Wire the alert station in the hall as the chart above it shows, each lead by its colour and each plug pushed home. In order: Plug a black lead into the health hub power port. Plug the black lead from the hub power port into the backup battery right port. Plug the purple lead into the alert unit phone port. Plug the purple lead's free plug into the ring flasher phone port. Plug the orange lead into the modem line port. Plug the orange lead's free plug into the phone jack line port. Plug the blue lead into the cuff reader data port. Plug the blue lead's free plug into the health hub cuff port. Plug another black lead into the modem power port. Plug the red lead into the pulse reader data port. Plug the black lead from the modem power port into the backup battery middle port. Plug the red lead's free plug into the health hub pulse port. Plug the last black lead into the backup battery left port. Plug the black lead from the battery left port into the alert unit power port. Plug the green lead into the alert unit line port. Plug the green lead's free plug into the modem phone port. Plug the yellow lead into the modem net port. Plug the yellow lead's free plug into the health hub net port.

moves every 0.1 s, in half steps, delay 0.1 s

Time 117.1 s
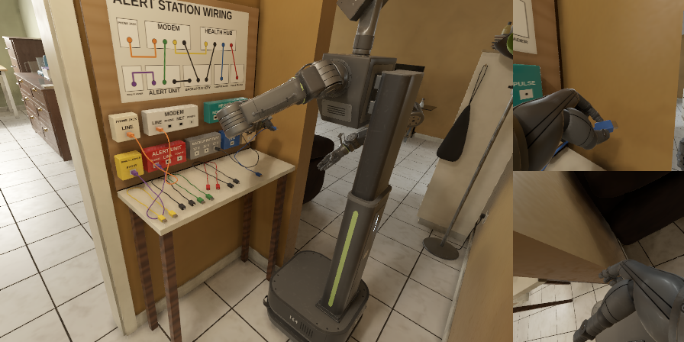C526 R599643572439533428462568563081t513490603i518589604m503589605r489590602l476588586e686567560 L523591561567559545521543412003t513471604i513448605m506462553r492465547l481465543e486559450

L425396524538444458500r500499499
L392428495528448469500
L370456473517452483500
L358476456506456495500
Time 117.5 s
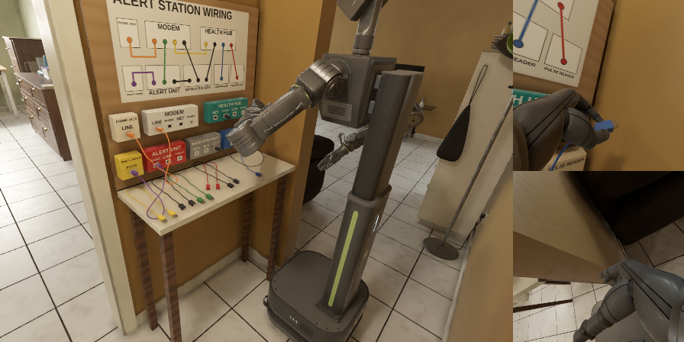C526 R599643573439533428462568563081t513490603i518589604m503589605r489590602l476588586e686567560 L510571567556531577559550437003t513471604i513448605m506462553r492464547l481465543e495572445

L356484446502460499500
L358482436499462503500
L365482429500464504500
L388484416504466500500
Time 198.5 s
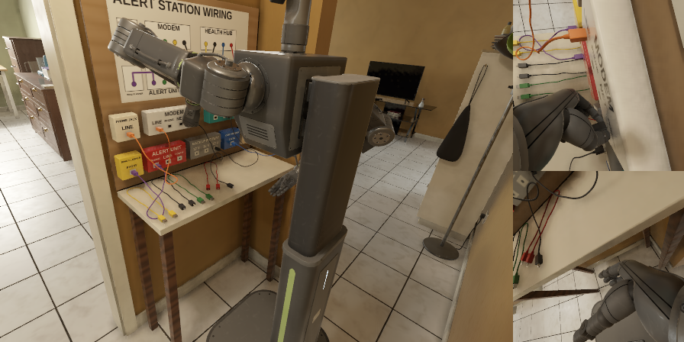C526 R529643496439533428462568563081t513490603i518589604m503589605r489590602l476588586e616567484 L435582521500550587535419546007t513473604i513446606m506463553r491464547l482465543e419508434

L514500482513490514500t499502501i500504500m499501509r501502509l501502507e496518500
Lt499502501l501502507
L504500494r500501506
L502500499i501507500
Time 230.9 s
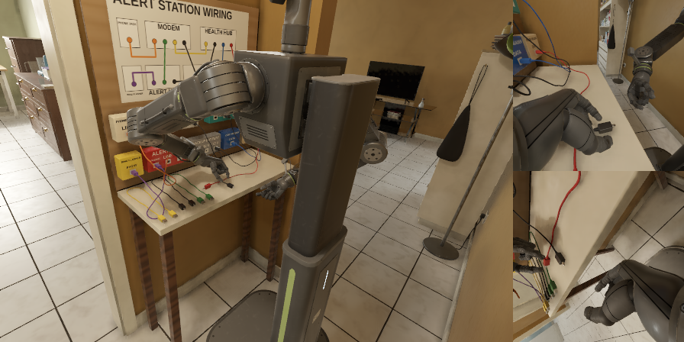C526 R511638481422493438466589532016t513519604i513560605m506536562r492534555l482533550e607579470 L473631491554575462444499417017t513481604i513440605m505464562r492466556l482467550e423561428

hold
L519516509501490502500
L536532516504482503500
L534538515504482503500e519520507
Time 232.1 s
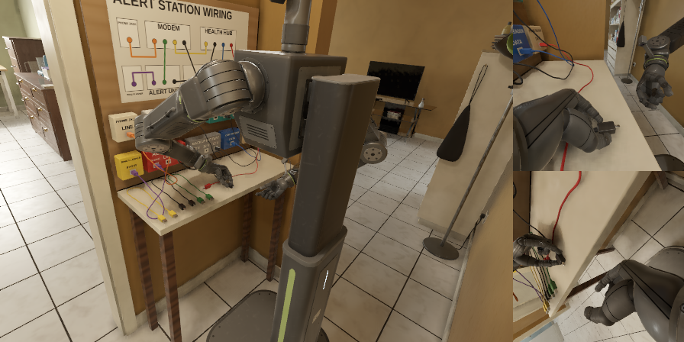C526 R510638481422493438466588532016t513519604i513560605m506536562r492534555l482533550e607579470 L478639494557576468452500413009t513476604i513446605m505464562r492466556l482467550e428566429

L503500496t500496500i501505500
L503496496t500499500i500502500
L503492496t501491498i502510497m500500499r500500498l500500499
L501484497t502483495i503517494m500500497l500500498
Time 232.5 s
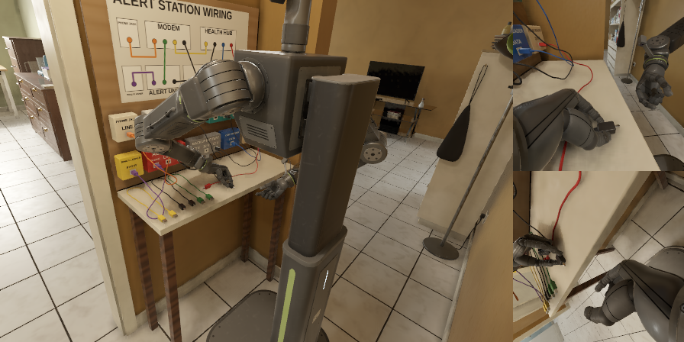C526 R510638481422493438466589532016t513519604i513560605m506536562r492534555l482533550e607579470 L478639494557576468452500412006t513475605i513448606m505464562r492466556l482467550e428566429

L501474497t502479492i504521491r500500497
L499464498m500500497l501500498
L497458499m500500497r500500498l501500498
L497468499r500500498
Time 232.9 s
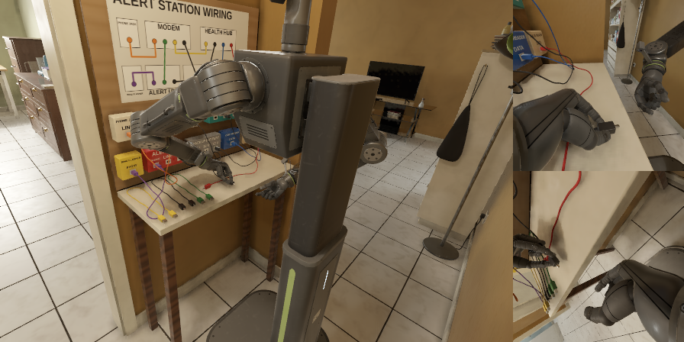C526 R510638481422493438466588532016t513519604i513560605m506536562r492534555l482533550e607579470 L478634494557576469452500412004t513473604i513450605m505463559r492466553l483467548e425563428

Lm500500497r500500498l500500498
hold
Lm500500497r500500498l500500498
hold
L500496496500504500500m500500498r499500498l500500498
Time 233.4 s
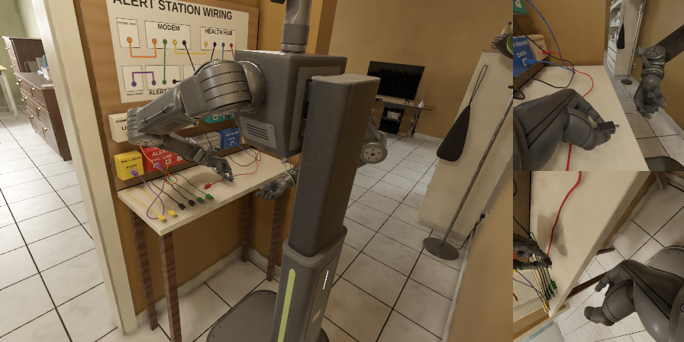C526 R510638481422493438466589532016t513519604i513560605m506536562r492534555l482533550e607579470 L478631494557576468452500412004t513473604i513450605m506463555r492467550l483467545e423561427

L498484490505516506500
L494468483510532513500
L493452470514550520500m500499499r500499499l500499499
L492444460516564525500
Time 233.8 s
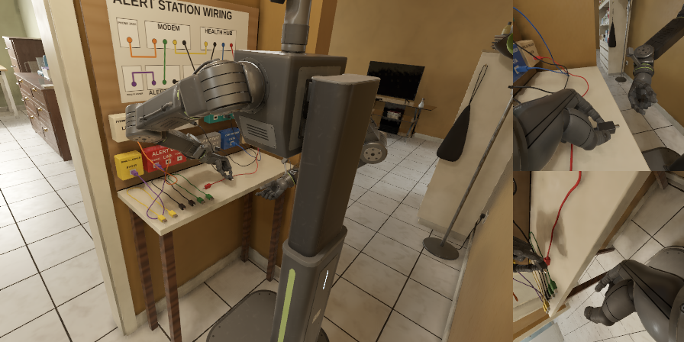C526 R510638481422493438466588532016t513519604i513560605m506536562r492534555l482533550e607579470 L477628492548580465441500419004t513473604i513450605m506463553r492467549l482467544e423558428

L489440452517572527500
L484440452518576529500e486424522
L480442457517576532500e493422528
L479444464518576534500r500499499l500499499e499420531
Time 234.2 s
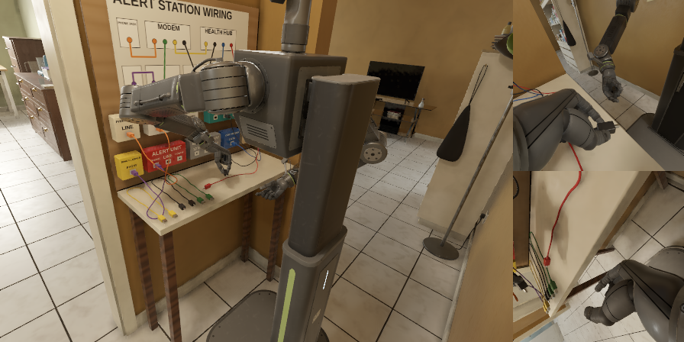C526 R510638481422493438466588532016t513519604i513560605m506536562r492534555l482533550e607579470 L474618484516590460412494452004t513473604i513450605m506462553r492466548l482466543e419547431

L480452472516576534500e506426532
L480464476514576535500e515436537
L482478480513578533500e522446538
L482490484513578532500r500499500e528454540
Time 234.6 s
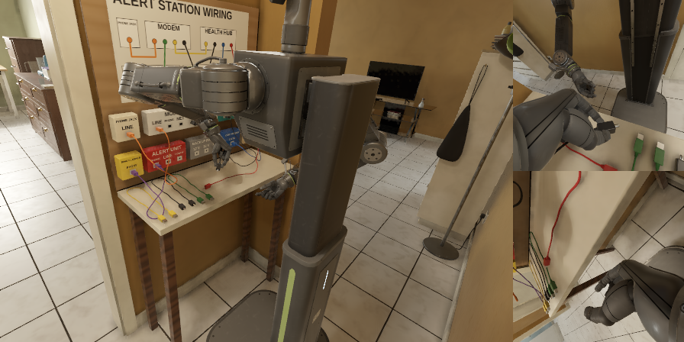C526 R510638481422493438466589532016t513519604i513560605m506536562r492534555l482533550e607579470 L469610479479593472403477496004t513473604i513450605m506462553r492465547l482465542e419533437

L483496492514578531500
L484500503515578528500
R499498498 L490500516518580525500
L496500524518580520500
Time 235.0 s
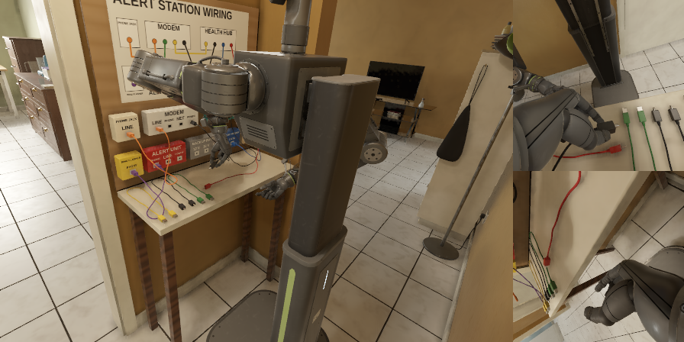C526 R511638481422493438466589532016t513519604i513560605m506536562r492534555l482533550e607580470 L465609480453588498418458538004t513473604i513450605m506462553r492464547l482465542e424526443

L502500532520580515500e532478531
L509498538519580511500e527484525
L519500544519582509500e517506517
L527500549519582507500e511530508
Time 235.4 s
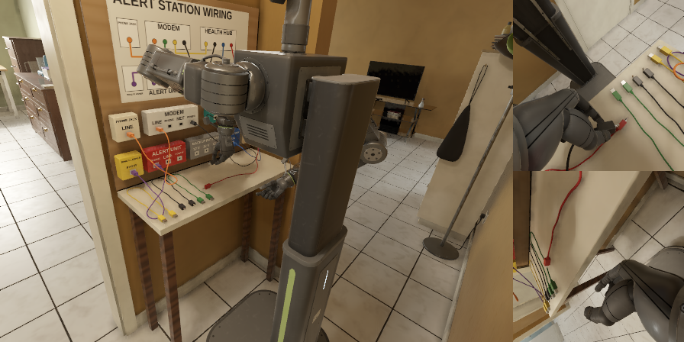C526 R510638481422493438466588532016t513519604i513560605m506536562r492534555l482533550e607579470 L465610488453582533450445567004t513473604i513450605m506462553r492464547l482465542e429522448

L533500551517582508500e507546506
L533500557517580512500e512558507
L524500570518578520500e518560509
L509502586522574527500e519556509
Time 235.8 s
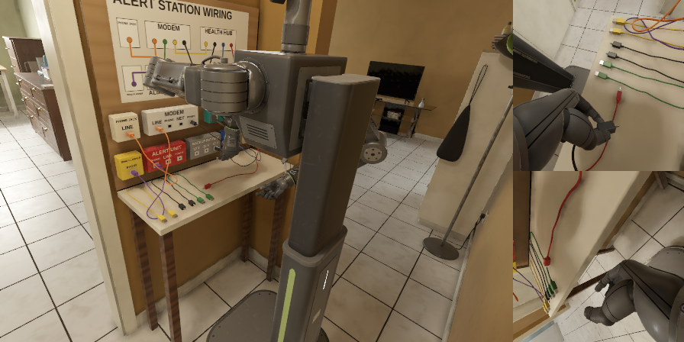C526 R510638481422493438466589532016t513519604i513560605m506536562r492534555l482533550e607579470 L471610499473575560492436576004t513473604i513450605m506462553r492464547l482465542e431530450

L479512596522566538500e520562504
L450524596522554543500e516568497
L432536585519538540500e515578491
L429542571513524532500e515578484
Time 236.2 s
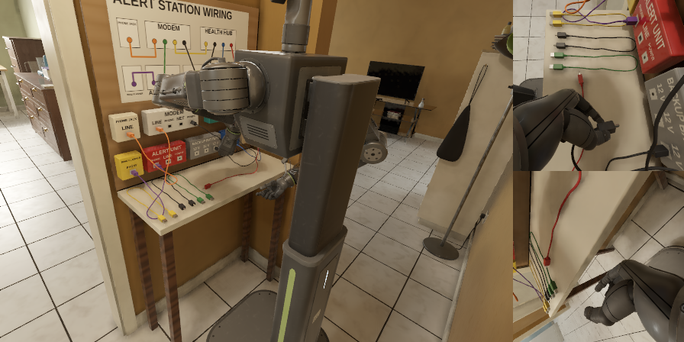C526 R510638481422493438466589532016t513519604i513560605m506536562r492534555l482533550e607579470 L467612518485562577536431563004t513473604i513450605m506462553r492464547l482465542e435541451

L439542553508512518500e515568484
L452538540e516554488
L472524520504500503500e510532493
L487512506e505518496
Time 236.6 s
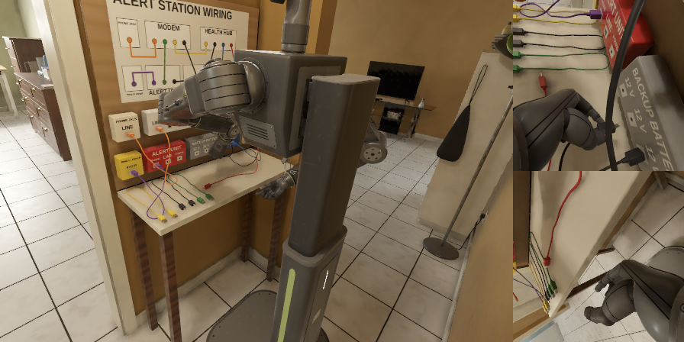C526 R510638481422493438466589532016t513519604i513560605m506536562r492534555l482533550e607579470 L456619528485558580548433557004t513473604i513450605m506462553r492464547l482465542e438553449

L495502498
hold
hold
hold
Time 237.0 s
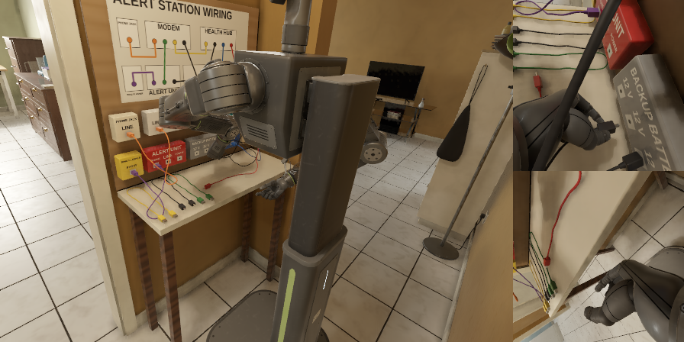C526 R510638481422493438466589532016t513519604i513560605m506536562r492534555l482533550e607579470 L455620528485557581548433557004t513473604i513450605m506462553r492464547l482465542e438555449

hold
hold
L493498508499494498500e510508502
L486498518499488498500e520518504
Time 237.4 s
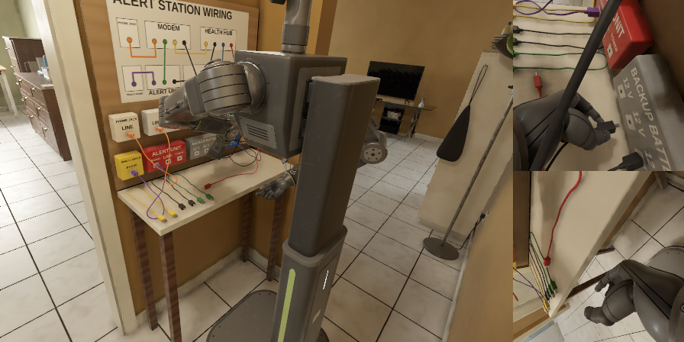C526 R510638481422493438466589532016t513519604i513560605m506536562r492534555l482533550e607579470 L455620528484557581548433557004t513473604i513450605m506462553r492464547l482465542e438555448

L483498519e520516504
L486498513
hold
L496498500
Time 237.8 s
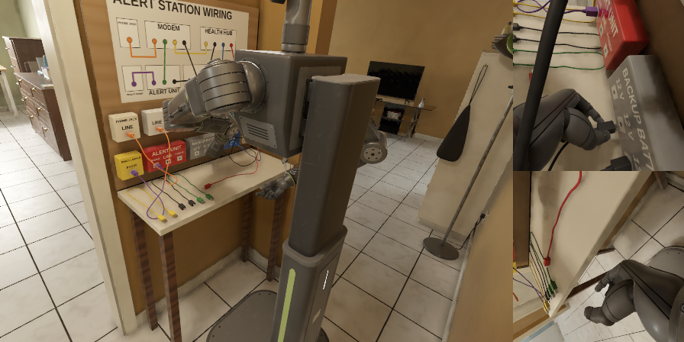C526 R510638482422493438466588532016t513519604i513560605m506536562r492534555l482533550e607579470 L452620532481558579544433560004t513473604i513450605m506462553r492464547l482465542e441557449

hold
hold
hold
L502498495
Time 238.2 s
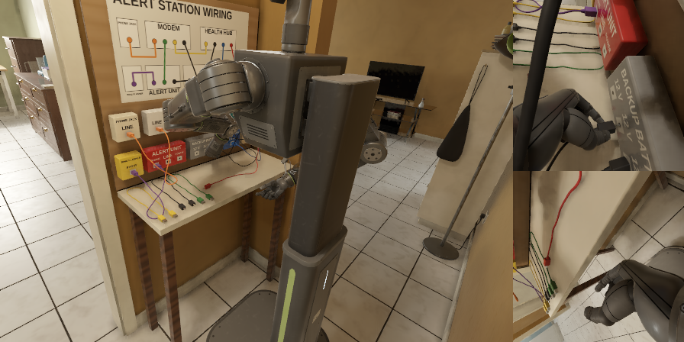C526 R510638481422493438466588532016t513519604i513560605m506536562r492534555l482533550e607579470 L452620532481558579544433559004t513473604i513450605m506462553r492464547l482465542e441557449

L504498494499498498500
L502498495
L499498498
L497498499
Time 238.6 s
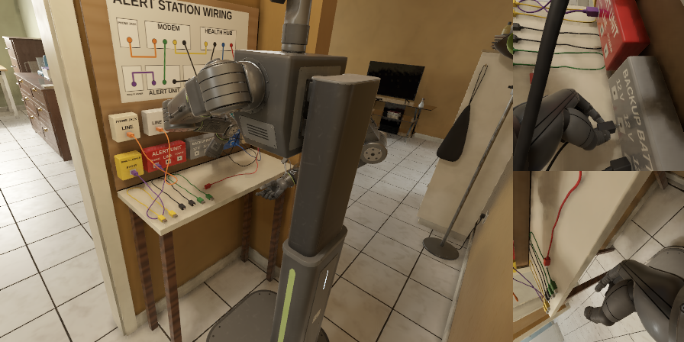C526 R510638481422493438466588532016t513519604i513560605m506536562r492534555l482533550e607579470 L452620532480558579543433560004t513473604i513450605m506462553r492464547l482465542e441557449

hold
L499498498
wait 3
L502498495
L504498494
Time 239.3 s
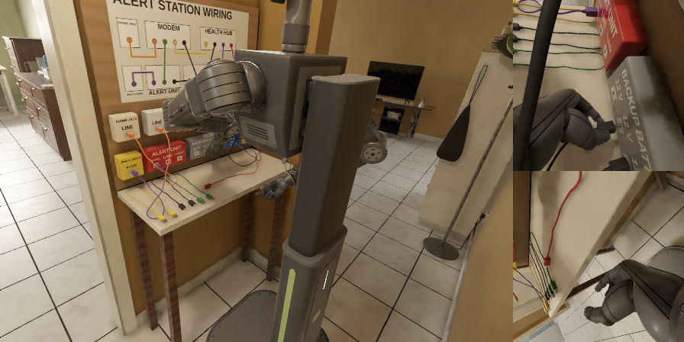C526 R510638481422493438466588532016t513519604i513560605m506536562r492534555l482533550e607579470 L452620532480558579543433560004t513473604i513450605m506462553r492464547l482465542e441557449

L500498496
L497498499
hold
hold
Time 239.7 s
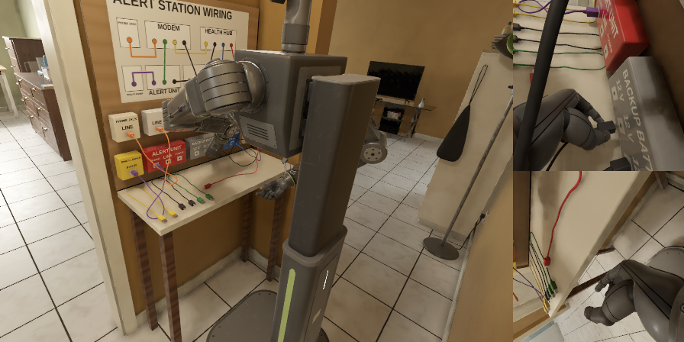C526 R510638481422493438466588532016t513519604i513560605m506536562r492534555l482533550e607579470 L452620532480558579543433560004t513473604i513450605m506462553r492464547l482465542e441557449

hold
hold
hold
L501500497
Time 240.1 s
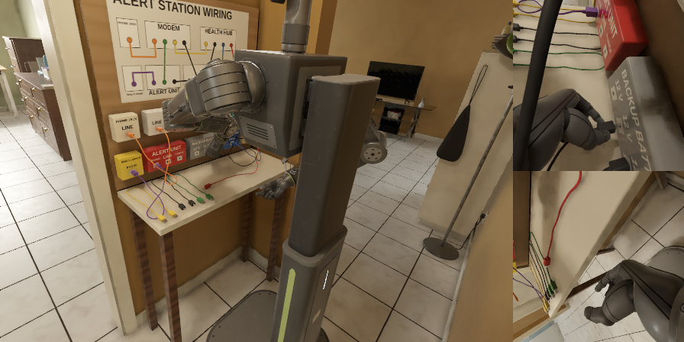C526 R510638481422493438466588532016t513519604i513560605m506536562r492534555l482533550e607579470 L452620532480558579543433560004t513473604i513450605m506462553r492464547l482465542e441557449

hold
L500500500
L496498502
L495496504498498496500
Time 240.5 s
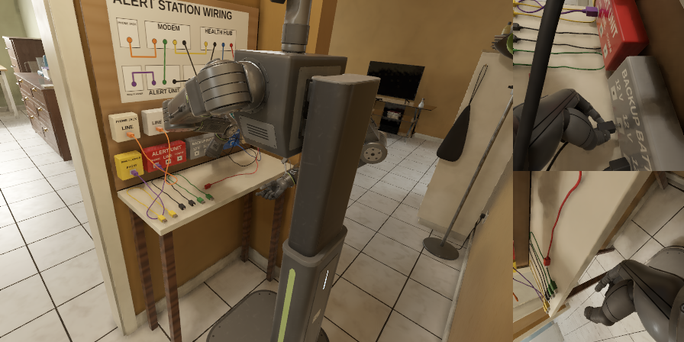C526 R510638481422493438466589532016t513519604i513560605m506536562r492534555l482533550e607579470 L452620532480558579543433560004t513473604i513450605m506462553r492464547l482465542e441557449

L494496505497496495500
L495498504498496496500
L496498502
Lt504481493
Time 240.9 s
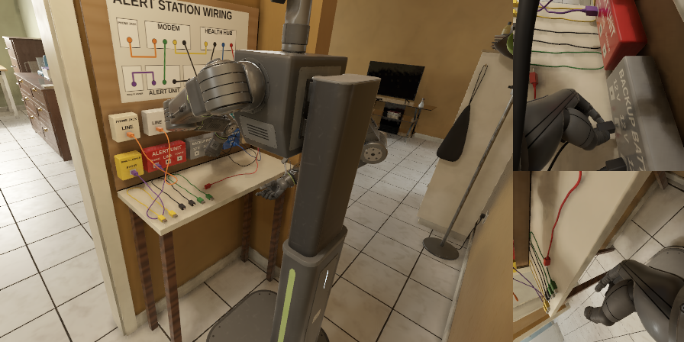C526 R510638481422493438466588532016t513519604i513560605m506536562r492534555l482533550e607579470 L451620533480559578541433562004t512473604i513450605m506462553r492464547l482465542e442557450

hold
hold
hold
hold
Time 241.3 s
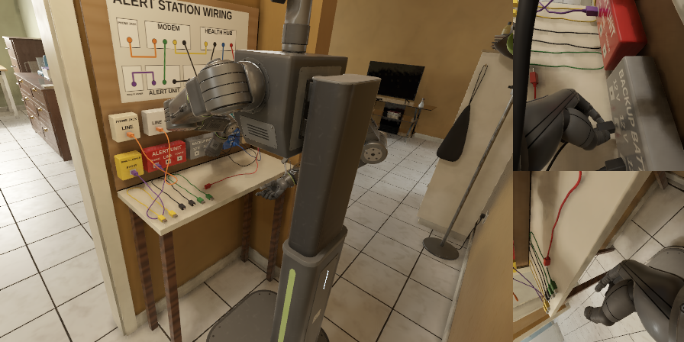C526 R510638481422493438466588532016t513519604i513560605m506536562r492534555l482533550e607579470 L451620533480560578541433562004t513473604i513450605m506462553r492464547l482465542e442557450

L495498504499498498500
L491498509496496497500t504479492i504522490
L489496510496494495500
L489496510496494495500
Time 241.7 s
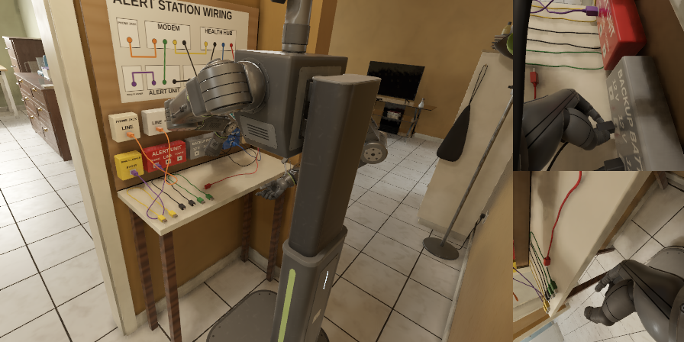C526 R510638481422493438466588532016t513519604i513560605m506536562r492534555l482533550e607579470 L451620533480560577539433563004t513473604i513450605m506462553r492464547l482465542e443557451

L487498510
L487498510498498496500
hold
hold
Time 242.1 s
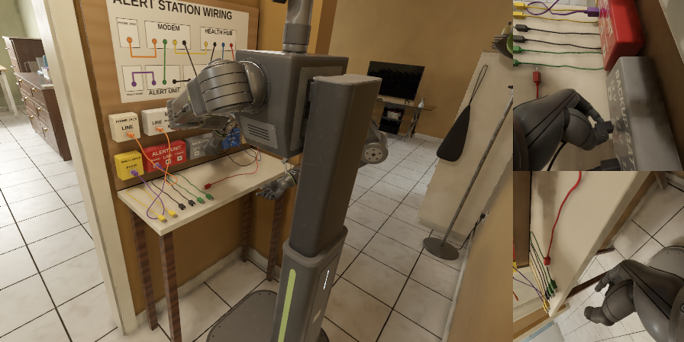C526 R511638481422493438466588532016t513519604i513560605m506536562r492534555l482533550e607579470 L450619534480563575536433565003t511471604i513450605m506462553r492464547l482465542e444556452

hold
hold
hold
hold
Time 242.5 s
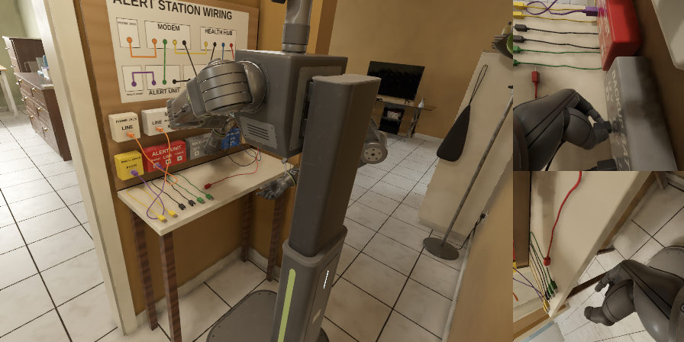C526 R510638481422493438466588532016t513519604i513560605m506536562r492534555l482533550e607579470 L449619535480563575535433566001t511470604i514451605m506462553r492464547l482465542e444556452

hold
Lt507481493
hold
hold
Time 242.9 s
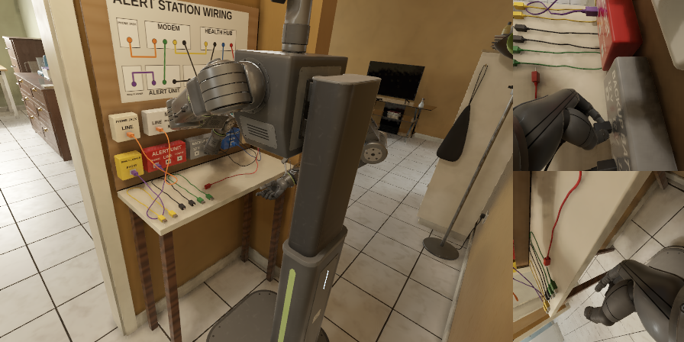C526 R510638481422493438466588532016t513519604i513560605m506536562r492534555l482533550e607579470 L449619535480563575535433566003t511471604i514450606m506462553r492464547l482465542e444556452

hold
hold
hold
hold
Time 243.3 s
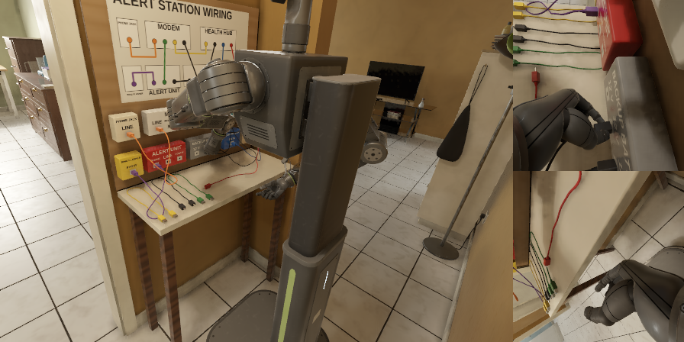C526 R510638481422493438466588532016t513519604i513560605m506536562r492534555l482533550e607579470 L449619535480563575535433566004t512472604i514450606m506462553r492464547l482465542e444556452

L495500503
L493502503
hold
L491502504
hold
Lt508480492
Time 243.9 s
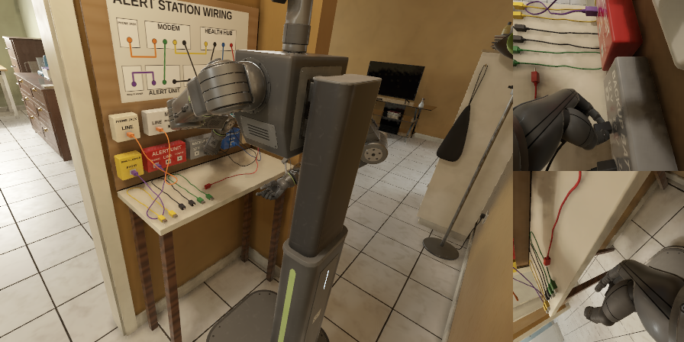C526 R511638481422493438466588532016t513519604i513560605m506536562r492534555l482533550e607579470 L449619535480563575535433566004t512472604i514450606m506462553r492464547l482465542e444556452

hold
L493500503
hold
Lt507484495i503517494
L496500500t503495499i501506499
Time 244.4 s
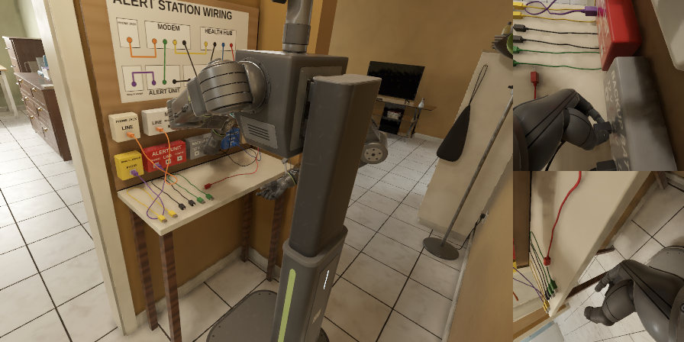C526 R511638481422493438466588532016t513519604i513560605m506536562r492534555l482533550e607579470 L449619535480563575535433565004t511472604i514450606m506462553r492464547l482465542e444556452

L499500498t500501500i499500500
L501500497t500502500i499499499
Lt500502500i499499499
L504498494t500502500i499498500
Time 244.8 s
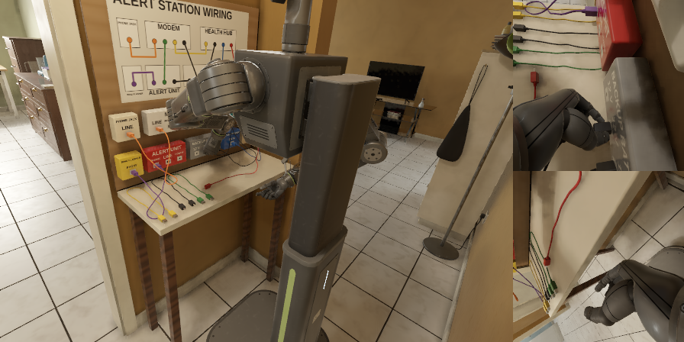C526 R510638481422493438466589532016t513519604i513560605m506536562r492534555l482533550e607579470 L449620535480563575535433566006t511474604i514448606m506462553r492464547l482465542e444556451

L504494489t501505500i499494500m500500501r500501501l500500501
L504488485t501507500i499493500m500500502r500502503l500501503
L503484479t501505500m500501506r500501505l500502505
L507478472i500498500m500500505r500501504l500501503
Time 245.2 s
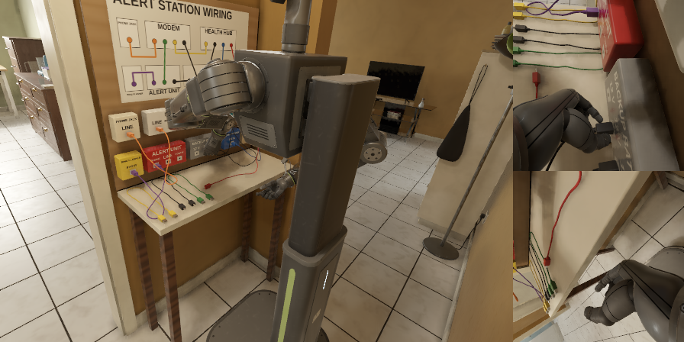C526 R510638481422493438466588532016t513519604i513560605m506536562r492534555l482533550e607579470 L450619534480563575535433565014t512479604i513443606m506462554r492465548l481465543e443556451

L511474466t501495500i500505500m500501507r500500506l501501505e472482491
L516472459500496500500t501494500i500506500e471462498
L520472453500492500500i500506500e475446507
L524470442498488501500i500504499e476430509
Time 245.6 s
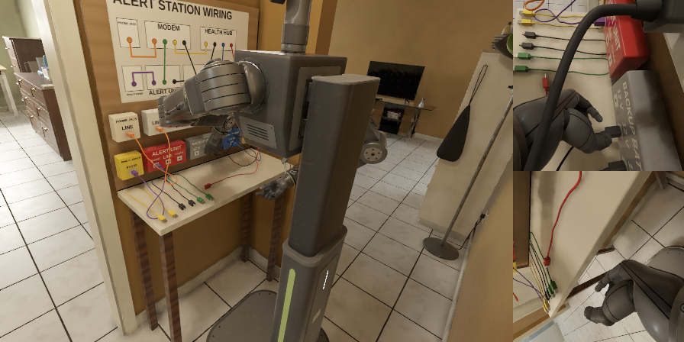C526 R510638481422493438466589532016t513519604i513560605m506536562r492534555l482533550e607579470 L451615528479563575535433565011t512477604i513444606m506464561r492466555l482467549e437553449

L525470431498484501500t501491498i502510497m500500499r500500498l500500499e477424507
L524472418497482499500t500500499i500502500m499500500r499500500l499500500e478422504
L522476410497482499500t500494498i501507498m500500499r500500499l500500499e480426500
L519480403497480499500t499503501i499495501m500500501r500500501l500500501e484430499
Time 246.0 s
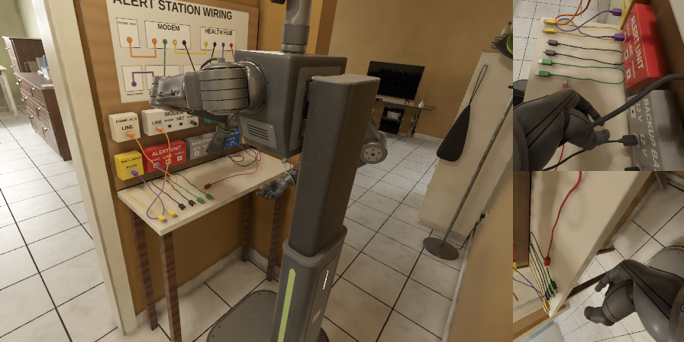C526 R510638481422493438466588532016t513519604i513560605m506536562r492534555l482533550e607579470 L456609517473562573530433568001t513471603i514452604m505464561r492466555l482467549e433540450

L518482401498480501500e492432502
L517484399498480501500e494436501
L518486401497480499500e497448499
L518486406497480499500e500456500
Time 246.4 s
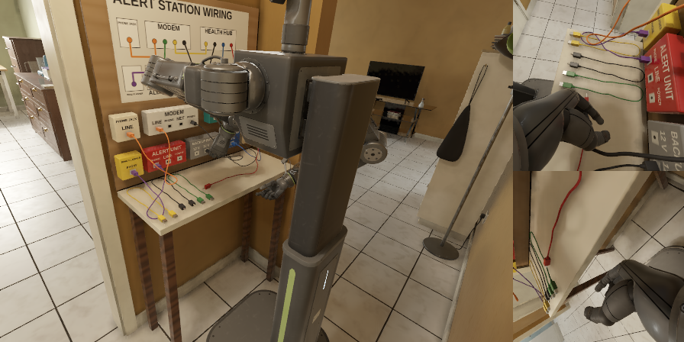C526 R510638481422493438466588532016t513519604i513560605m506536562r492534555l482533550e607579470 L459606499465562570522433571005t512473604i513448605m505464562r492466556l482467550e431528450

L514488412497482499500e499466498
L512490422498484501500e503474501
L511492433498486501500e506476504
L508496456
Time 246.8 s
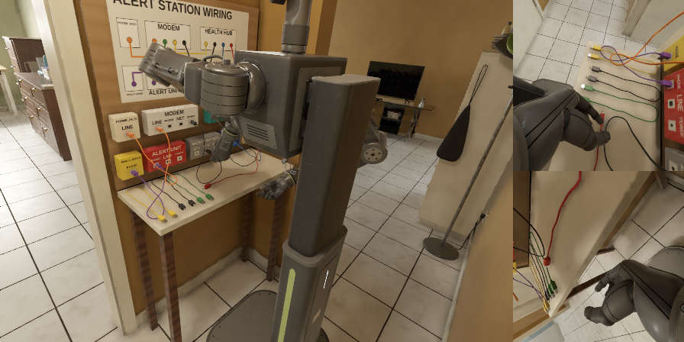C526 R510638481422493438466589532016t513519604i513560605m506536562r492534555l482533550e607580470 L462604483458563565514433573006t512474604i513447605m505464562r492466556l482467550e430521449

hold
hold
hold
R501500502517492499500 L508514485495488485500e489506492
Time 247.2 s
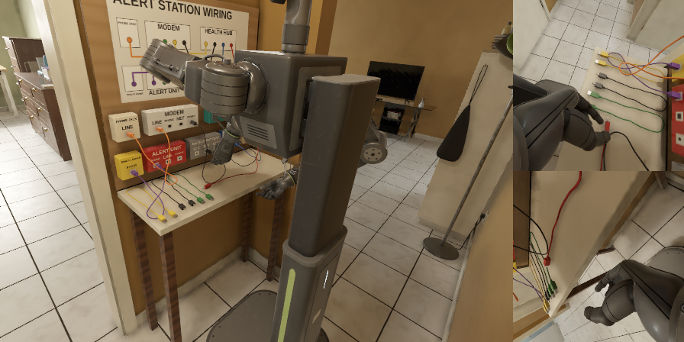C526 R510638481422493438466588532016t513519604i513560605m506536562r492534555l482533550e607579470 L463603478455563563511434574006t512474604i513447605m505464562r492466556l482467550e431519450

R503500505537484498500 L518526472491476471500e485506487
R504500509555476499500 L531530457484460457500e470516474
R505498511565470498500 L539526446479452450500e463530464
R508496512572466499500 L547528430470446450500
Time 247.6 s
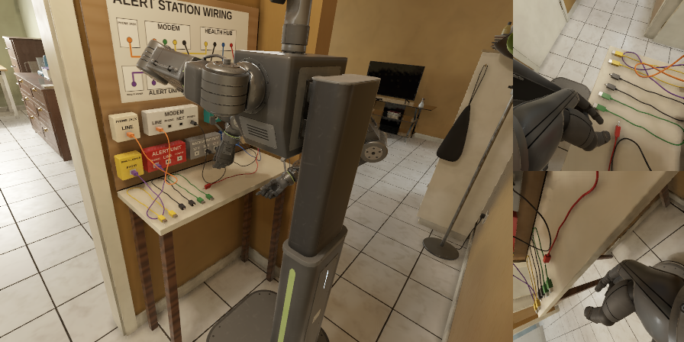C526 R511639482427505431463582545016t513519604i513560605m506536562r492534555l482533550e608578472 L466607474458573554492437577006t512474604i513447605m505464562r492466556l482467550e429521448

R509494514575464500500 L549534415462444452500e456574448
R510494513574462503500 L547550403455442455500e460590444
R510492513575460505500 L540564397451440461500e467598438
R510490513574460507500 L525568407452436467500
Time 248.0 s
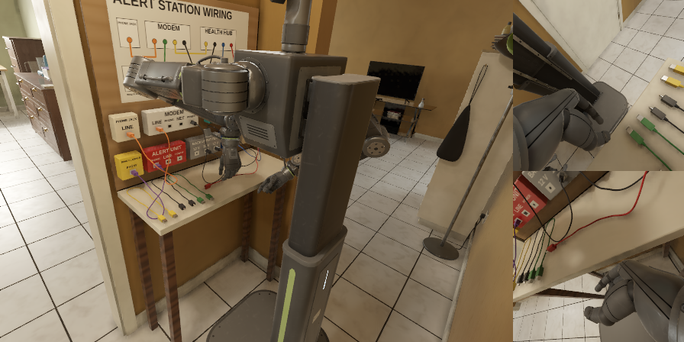C526 R513639485444539427450554567016t513519604i513560605m506536562r492534555l482533550e611575476 L475614459469592523449463578006t512474604i513447605m505464562r492466556l482467550e421532439

R510488513575460509500 L511562420454432473500
R510490513573458510500 L513554423455432475500
R510488511573458510500 L523546421452432474500
R506486508572456513500 L532536423452434474500
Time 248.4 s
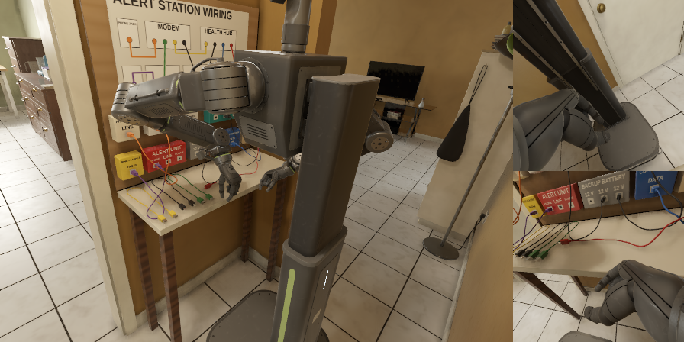C526 R515639488458568440430518569016t513519604i513560605m506536562r492534555l482533550e614571479 L479626443486598485416497555006t512474604i513447605m505464562r492466556l482467550e416548426

R504484505571456515500 L534526431452432474500e491554416
R501480497570456518500 L533518443455432475500
R498476490567456521500 L530512451456430477500
R493470481566456524500 L532504456454432477500
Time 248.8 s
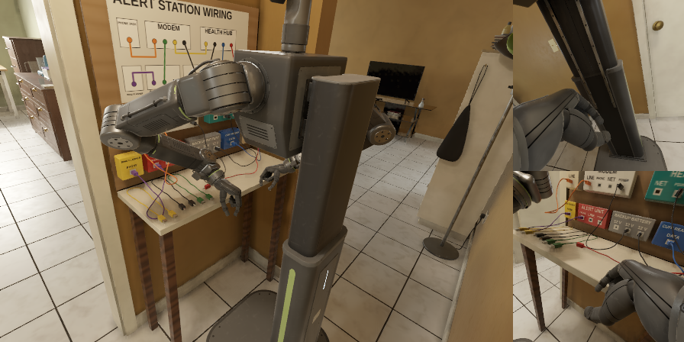C526 R516637491464587465413483546016t513519604i513560605m506536562r492534555l482533550e616566486 L487631429515589456403523512006t512474604i513447605m505464562r492466556l482467550e415558410

R491464476566454527500 L534498460453432476500
R490460474565456531500 L532500461451434476500e509528412
R490456474564456534500 L529504462450434477500e513524414
R487452477563460536500 L524512467449436480500e520524416
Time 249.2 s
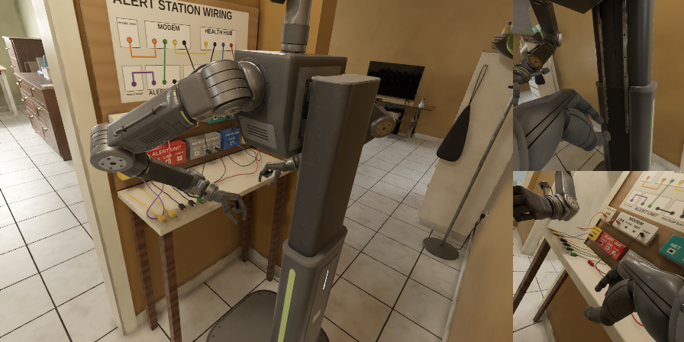C526 R515631488455589492411456507016t513519604i513560605m506536562r492534555l482533550e617561493 L494631422549569447413533462006t512474604i513447605m505464562r492466556l482467550e416565393

R482446484564462538500 L522516467448438483500e527526412
R472440493565466540500 L513520467452444487500e532522408
R467436500566470542500 L504520465458452491500e528512414
R466442507569474543500 L493518466464460495500e524502425
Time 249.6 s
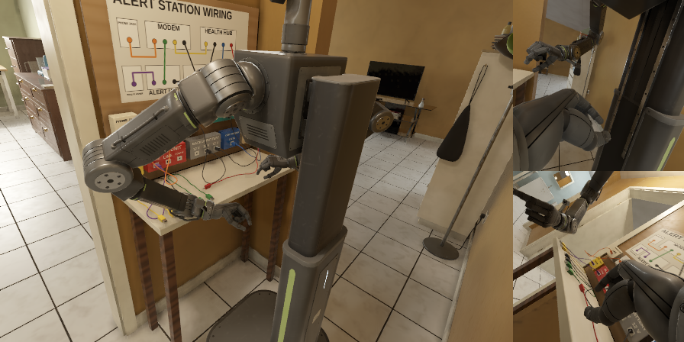C526 R511620486434574513427442465016t513519604i513560605m506536562r492534555l482533550e616559498 L499633417576544453440523424006t512474604i513447605m505464562r492466556l482467550e421569378

R469452510571476539500 L490514469472468498500e520496435
R476470509573476534500 L492508479484480499500
R478482506575478529500
R482492504579480527500
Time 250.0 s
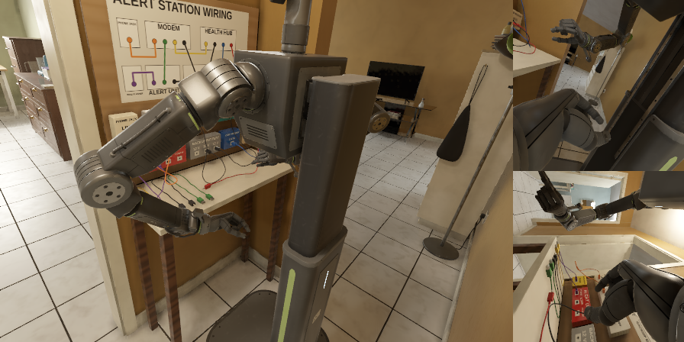C526 R504610488415545528450450429016t513519604i513560605m506536562r492534555l482533550e614560501 L497635411586534463458509410006t512474604i513447605m505464562r492466556l482467550e425569366

R484496503574482525500 L500498500500500500500
R489498501550488516500
R496498500523494507500
hold
